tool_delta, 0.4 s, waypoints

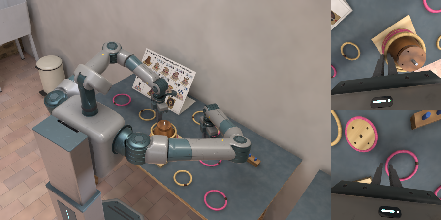R 284 1367 1240, 0 100 0, 37 0 -93, 22. L 11 1280 1323, 0 100 0, 43 0 -90, 12. Base. Camera 1410, 3 67 74, 100 -4 0

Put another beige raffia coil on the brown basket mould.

R500499501 L500499500500500500514 B500500500
